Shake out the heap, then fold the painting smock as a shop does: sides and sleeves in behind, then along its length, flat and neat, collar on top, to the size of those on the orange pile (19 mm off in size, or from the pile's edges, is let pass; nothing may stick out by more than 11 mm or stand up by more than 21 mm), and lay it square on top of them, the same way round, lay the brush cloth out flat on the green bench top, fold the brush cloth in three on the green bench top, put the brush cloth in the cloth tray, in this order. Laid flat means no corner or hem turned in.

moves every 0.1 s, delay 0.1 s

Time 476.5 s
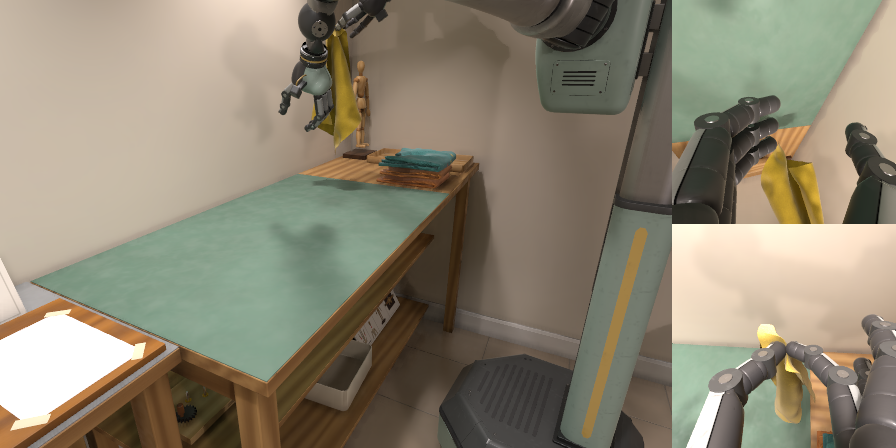C521 R504473588421553531536500593000t500493646i523578645m500509648r477578645e625432603 L483531508486588545411469533065t500570645i523487646m500487647r477487646e526465408

hold
hold
hold
hold
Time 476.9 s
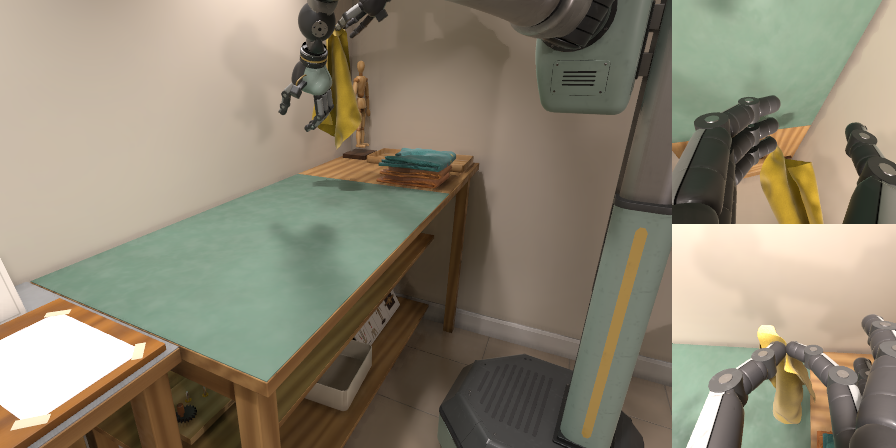C521 R504473588421553531536500593000t500493646i523578645m500509648r477578645e625432603 L483531508486588545411469533065t500570645i523487646m500487647r477487646e526465408

hold
hold
hold
hold
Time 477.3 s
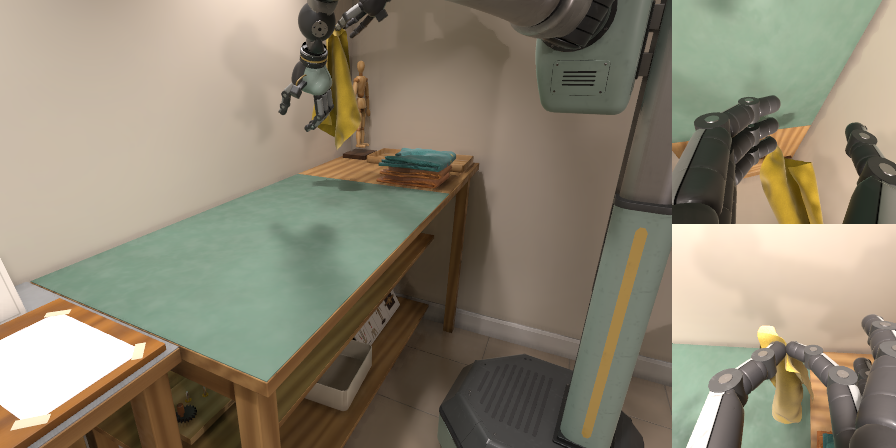C521 R504473588421553531536500593000t500493646i523578645m500509648r477578645e625432603 L483531508486588545411469533065t500570645i523487646m500487647r477487646e526465408

hold
hold
hold
hold
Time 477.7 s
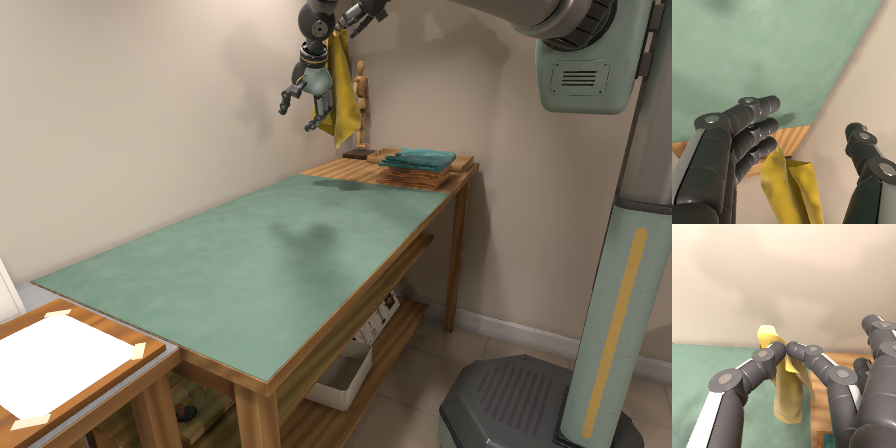C521 R504473588421553531536500593000t500493646i523578645m500509648r477578645e625432603 L483531508486588545411469533065t500570645i523487646m500487647r477487646e526465408

hold
hold
hold
hold
hold
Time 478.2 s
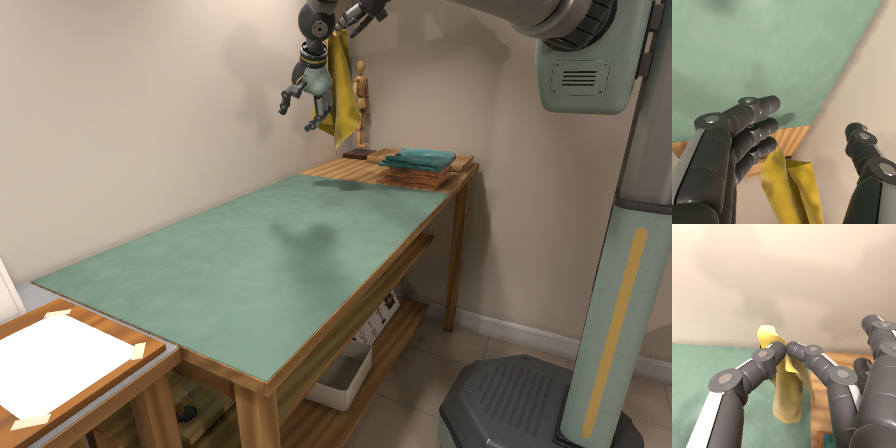C521 R504473588421553531536500593000t500493646i523578645m500509648r477578645e625432603 L483531508486588545411469533065t500570645i523487646m500487647r477487646e526465408

hold
hold
hold
hold
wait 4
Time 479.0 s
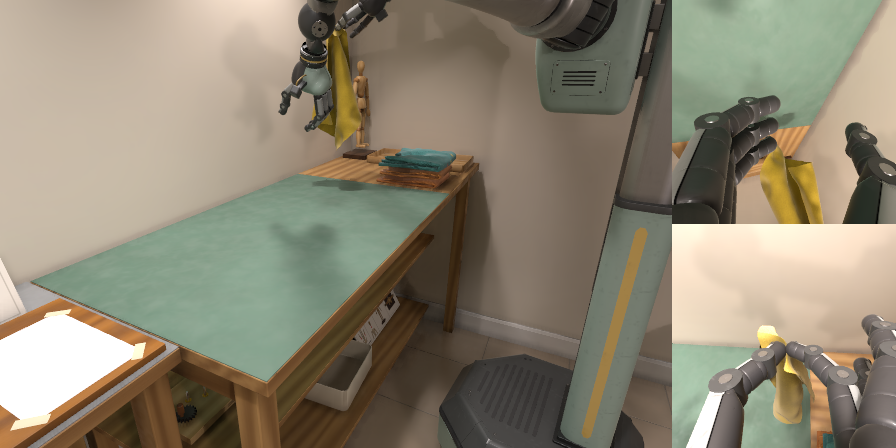C521 R504473588421553531536500593000t500493646i523578645m500509648r477578645e625432603 L483531508486588545411469533065t500570645i523487646m500487647r477487646e526465408

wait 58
B500502501
B498509502
B495520505
B493532508
